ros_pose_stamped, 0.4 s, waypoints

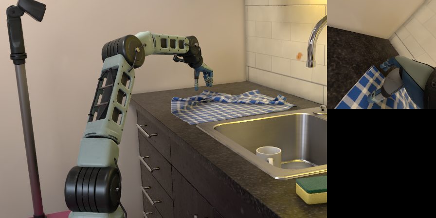R 843 533 957, 3 1 -100, 87 49 3, 72, tips 13 -2 105, 20 82 106, 5 82 105, -8 34 55, -18 33 50. Camera 120 -1283 1328, 28 93 -23, 95 -30 -6
pose: {position: {x: 0.8426, y: 0.5329, z: 0.9567}, orientation: {x: 0.503, y: 0.864, z: 0.012, w: 0.009}}
gripper: {position: 0.0719}
thumb: {thumb_x: 0.0125, thumb_y: -0.0024, thumb_z: 0.1046}
index: {index_x: 0.0197, index_y: 0.0821, index_z: 0.1056}
middle: {middle_x: 0.0048, middle_y: 0.0821, middle_z: 0.1054}
ring: {ring_x: -0.0081, ring_y: 0.0337, ring_z: 0.0552}
little: {little_x: -0.0179, little_y: 0.0329, little_z: 0.0496}

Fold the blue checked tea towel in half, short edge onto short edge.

pose: {position: {x: 0.8563, y: 0.5440, z: 0.9515}, orientation: {x: 0.523, y: 0.853, z: 0.003, w: 0.002}}
gripper: {position: 0.0397}
thumb: {thumb_x: 0.0126, thumb_y: 0.0139, thumb_z: 0.1048}
index: {index_x: 0.0196, index_y: 0.0643, index_z: 0.1055}
middle: {middle_x: 0.0058, middle_y: 0.0626, middle_z: 0.1054}
ring: {ring_x: -0.0082, ring_y: 0.0338, ring_z: 0.0548}
little: {little_x: -0.0177, little_y: 0.0323, little_z: 0.0496}
